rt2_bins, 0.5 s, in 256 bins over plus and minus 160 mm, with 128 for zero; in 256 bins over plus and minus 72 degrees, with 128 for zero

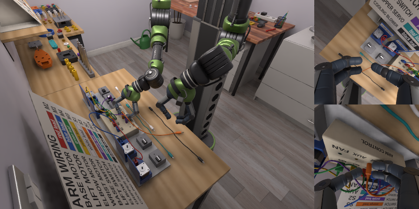R 505 50 862, 64 24 -73, -53 82 -20, 19, tips 0 -17 129, 12 19 128, -12 19 131. L 427 311 1028, 28 10 -96, 60 -80 9, 17, tips 0 18 130, 12 -17 130, -12 -16 130. Base. Camera 722 606 1502, -43 -57 -70, -81 59 2

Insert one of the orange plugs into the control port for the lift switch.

0 112 125 156 128 128 128 212 128 128 128 128 125 128 128 128 128 122 124 118 149 131 107 219 128 128 128 128 128 128 128 128 128 128 128 128
